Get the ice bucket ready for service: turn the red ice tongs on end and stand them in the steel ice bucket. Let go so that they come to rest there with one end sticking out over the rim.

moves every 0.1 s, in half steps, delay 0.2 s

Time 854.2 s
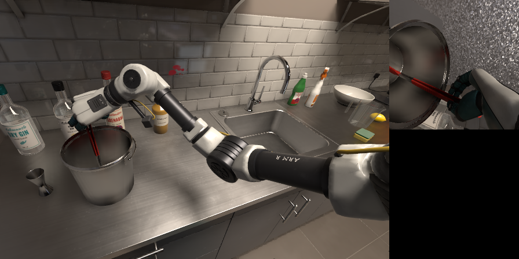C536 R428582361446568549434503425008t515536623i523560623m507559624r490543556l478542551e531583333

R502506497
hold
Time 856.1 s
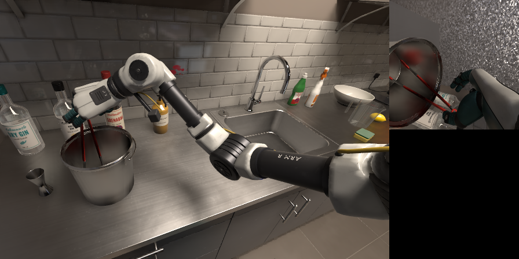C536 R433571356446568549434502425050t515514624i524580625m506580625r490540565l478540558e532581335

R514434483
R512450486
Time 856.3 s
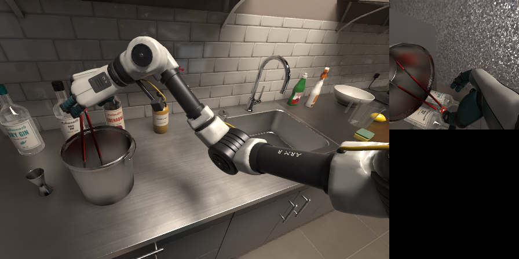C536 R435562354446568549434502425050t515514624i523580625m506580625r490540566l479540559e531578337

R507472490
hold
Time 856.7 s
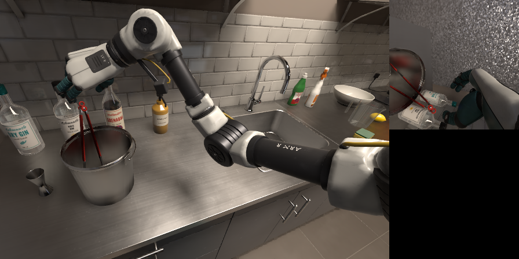C536 R438552352446568549434502425050t515514624i523580625m506580625r490540566l478539560e528573338

hold
hold
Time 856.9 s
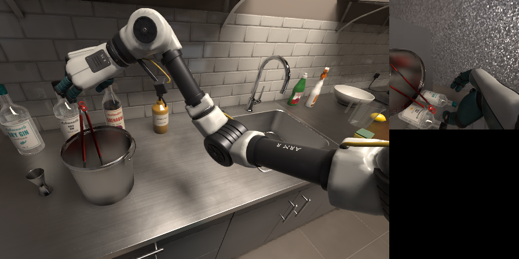C536 R438552352446568549434502425050t515514624i523580625m506580625r490540566l478539560e528573338

hold
hold
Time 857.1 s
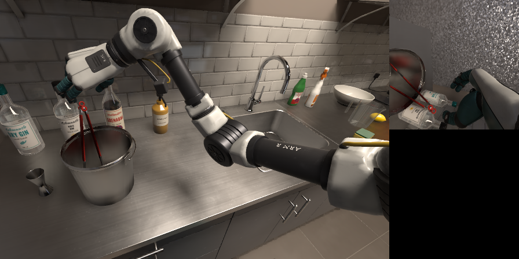C536 R438552352446568549434502425050t515514624i523580625m506580625r490540566l478539560e528573338

hold
hold
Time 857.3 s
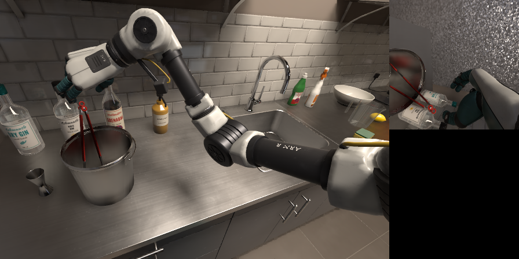C536 R438552352446568549434502425050t515514624i523580625m506580625r490540566l478539560e528573338

hold
hold
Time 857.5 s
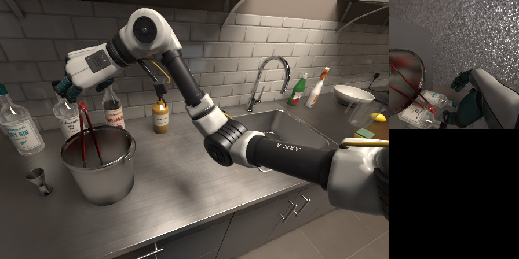C536 R438552352446568549434502425050t515514624i523580625m506580625r490540566l478539560e528573338

done
